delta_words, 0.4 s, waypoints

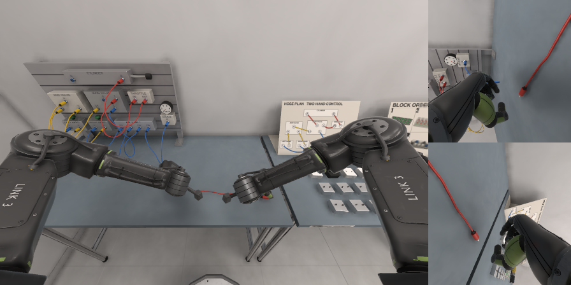R 228 515 319, 71 71 -5, 7 0 100, 13, tips 17 27 107, 17 67 108, 6 44 74, -10 40 66, -21 39 59. L -219 518 370, -70 71 10, -15 0 -99, 13, tips 17 -27 107, 17 -67 108, 7 -43 74, -10 -40 66, -21 -39 60. Base. Head 0 40. Camera 1440, 0 65 76, 100 0 0

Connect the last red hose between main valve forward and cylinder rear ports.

R right 1 down 66 away 1 cw 2 open 1t500499500i500501500m500500499r500500499l500500500 L left 1 down 71 away 5 ccw 2 open 1t500500500i500500500m500500499r500500499l500500500 B500500500
